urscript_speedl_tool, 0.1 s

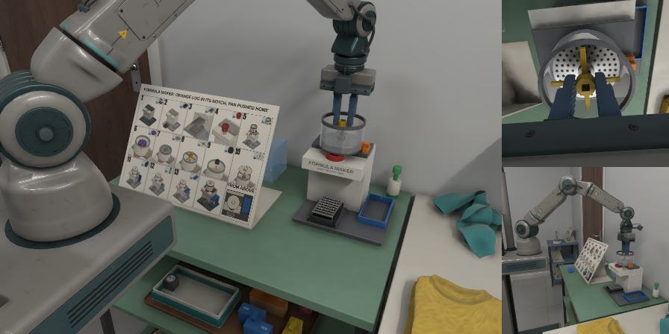R 214 340 863, 1 100 0, 89 0 -45, 21. Base. Camera 582, 0 47 88, 100 0 0

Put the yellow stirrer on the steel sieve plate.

speedl(in_tool([-0.001, -0.002, 0.008, 0.00, 0.00, 0.00]), a=5)
rq_move(218)
set_base([0.000, 0.000, 0.00])
